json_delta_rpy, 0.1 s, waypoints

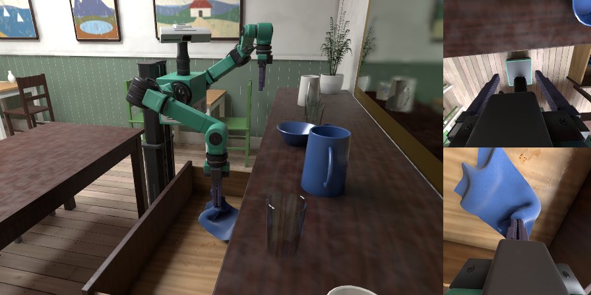R 340 -516 872, 0 -5 -100, -98 -17 0, 3. L 419 -4 1170, 0 0 -100, 0 -100 0, 80. Camera 549 -1329 1401, -21 90 -37, 97 23 0

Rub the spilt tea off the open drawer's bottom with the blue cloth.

{"right": {"position": {"x": -3.6, "y": 2.8, "z": -17.4}, "rotation": {"roll": 0.1, "pitch": 0.1, "yaw": 0.0}, "grip": 0.01}, "left": {"position": {"x": 0.0, "y": 0.1, "z": -0.2}, "rotation": {"roll": -0.1, "pitch": -0.1, "yaw": 0.0}}}
